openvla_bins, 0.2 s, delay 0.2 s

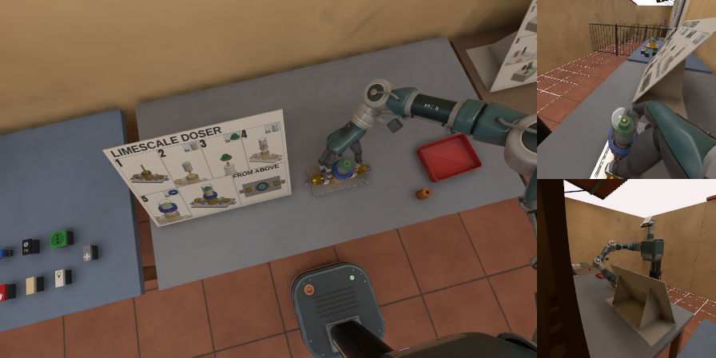R 215 -31 792, 15 73 66, -97 25 -6, 73, tips 15 2 124, 24 91 126, 6 91 125, -10 40 66, -22 40 59. Base. Camera 832, -1 -27 -96

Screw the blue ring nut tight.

128 128 128 127 120 101 195 128 128 128 128 128 128 128 128 128 128 128 128 128 128 128 128 128 128
